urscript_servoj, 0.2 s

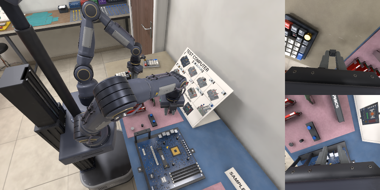R joints 8 26 20 98 -31 65 -49, 463 -198 132, 0 0 -100, 97 -25 0, 29. L joints 4 24 8 114 -21 55 47, 370 192 67, -17 -9 -98, 47 -88 0, 18. Torso joints 505. Base. Camera 206 -588 770, 18 64 -74, 95 -30 -2
servoj([0.1315, 0.4499, 0.3513, 1.7074, -0.5465, 1.1411, -0.8576]) # right
rq_move(189) # right
servoj([0.0656, 0.4138, 0.1388, 1.9900, -0.3653, 0.9633, 0.8277]) # left
rq_move(214) # left
set_torso([0.505])
set_base([0.000, 0.000, 0.0000])

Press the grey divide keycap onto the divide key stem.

servoj([0.1837, 0.3487, 0.1374, 2.0026, -0.4138, 1.0111, 0.5124]) # left
rq_move(219) # left
